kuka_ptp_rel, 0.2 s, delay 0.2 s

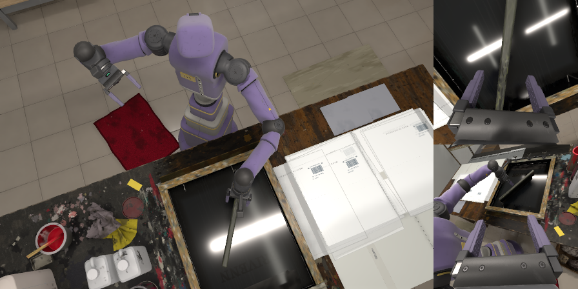R joints 79 54 -20 111 -61 82 5, 317 -107 462, 25 87 -43, 91 -36 -20, 68. L joints 57 59 -46 81 -118 79 25, 443 344 149, 33 7 -94, 20 -98 0, 68. Torso joints 378. Camera 614 333 1325, -28 -13 -95, -41 91 0

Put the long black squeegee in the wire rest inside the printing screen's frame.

L: PTP_REL {A1 -0.92, A2 -3.48, A3 -1.12, A4 -6.81, A5 -1.46, A6 -4.45, A7 -2.88}
L: GRIP(58.0)
